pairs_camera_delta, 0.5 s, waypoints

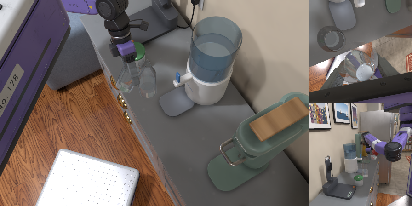R -78 -94 1058, 18 75 64, 38 55 -75, 69. Camera 1164, -4 -41 -91

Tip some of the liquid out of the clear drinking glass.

position x=+3 y=-1 z=+5 rotation rx=-6.7 ry=-5.1 rz=+2.7 grip=-10
